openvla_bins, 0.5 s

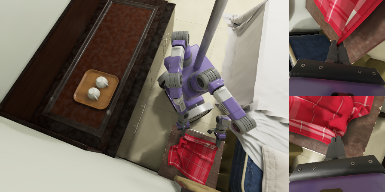R 313 306 1379, 14 80 59, -99 16 2, 2. L 572 382 1328, 2 93 38, 4 -38 92, 6. Camera 1478, -8 -37 -93

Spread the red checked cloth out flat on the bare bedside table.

130 123 132 134 127 126 5 130 122 132 131 125 120 0
